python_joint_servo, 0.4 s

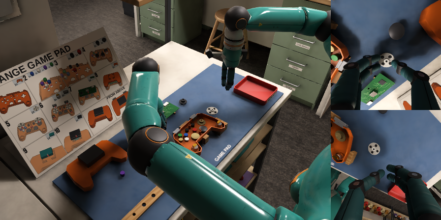R joints 113 78 -69 101 -77 97 -74, 511 -260 102, -1 -1 -100, 57 -82 0, 3, tips 0 -11 146, 12 9 147, -12 9 147. L joints 123 34 -87 60 -77 86 87, 615 30 31, 0 0 -100, 81 59 0, 24, tips 0 21 145, 12 -20 147, -12 -20 147. Torso joints 380. Base. Camera 147 525 720, 47 -58 -66, -78 -63 0
right.servo_j([1.969, 1.360, -1.208, 1.768, -1.351, 1.699, -1.296])
right.gripper.move(0.003)
right.move_thumb(0.000, -0.011, 0.146)
right.move_index(0.012, 0.009, 0.147)
right.move_middle(-0.012, 0.009, 0.147)
left.servo_j([2.150, 0.595, -1.527, 1.049, -1.336, 1.493, 1.526])
left.gripper.move(0.024)
left.move_thumb(0.000, 0.021, 0.145)
left.move_index(0.012, -0.020, 0.147)
left.move_middle(-0.012, -0.020, 0.147)
torso.move(0.380)
base.move(0.000, 0.000, 0.000)

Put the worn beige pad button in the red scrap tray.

right.servo_j([2.061, 1.102, -1.262, 1.697, -1.351, 1.745, -1.110])
right.move_middle(-0.012, 0.010, 0.147)
left.servo_j([2.217, 0.622, -1.503, 1.034, -1.301, 1.570, 1.516])
